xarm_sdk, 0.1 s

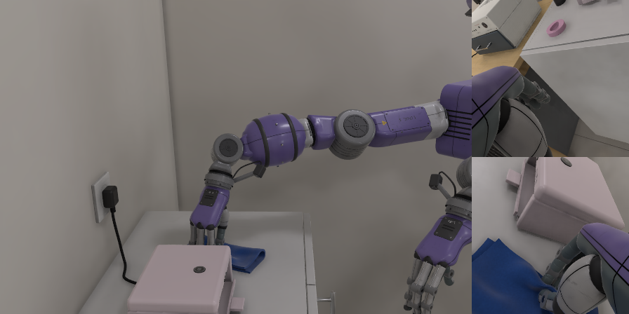R 701 -432 820, -4 -2 -100, 92 39 -5, 4, tips 17 41 122, 21 59 125, 4 59 125, -12 57 122. L 548 -15 848, 0 0 -100, -100 0 0, 96, tips 15 12 123, 21 -106 124, 4 -106 125, -13 -107 122. Camera 1283 388 1354, -59 -75 -30, -78 63 -4
right.set_servo_cartesian([701.0, -432.1, 820.2, -177.1, 0.2, 113.0])
right.set_gripper_position(32)
right.move_thumb(16.7, 40.6, 121.7)
right.move_index(21.0, 58.8, 124.6)
right.move_middle(3.6, 59.5, 124.5)
right.move_ring(-12.3, 57.5, 121.7)
left.set_servo_cartesian([547.6, -14.9, 848.1, 179.9, -0.1, -89.9])
left.set_gripper_position(850)
left.move_thumb(15.1, 12.0, 123.1)
left.move_index(21.1, -105.7, 124.2)
left.move_middle(4.0, -106.2, 125.3)
left.move_ring(-12.5, -106.9, 121.6)

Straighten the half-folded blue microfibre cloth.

right.set_servo_cartesian([700.9, -432.0, 820.2, -177.2, 0.2, 113.0])
right.set_gripper_position(0)
right.move_thumb(16.7, 46.6, 119.7)
right.move_index(21.0, 52.8, 122.6)
right.move_middle(4.6, 56.5, 123.5)
right.move_ring(-12.3, 55.5, 121.7)
left.set_servo_cartesian([547.7, -14.8, 848.1, 179.9, -0.1, -89.9])
